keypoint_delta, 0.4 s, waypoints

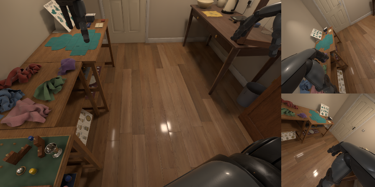R 347 196 386, 0 100 0, -41 0 91, 96, tips 17 -13 122, 29 106 123, 6 107 125, -18 107 121. L -189 183 444, 0 100 0, 41 0 -91, 96, tips 17 13 122, 29 -106 123, 6 -107 125, -18 -107 121. Base. Head -24 48. Camera 648, 0 74 67, 100 0 0

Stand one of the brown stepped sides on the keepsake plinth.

R501499497500501501500500501 L501499497499499501499499501 B506500544
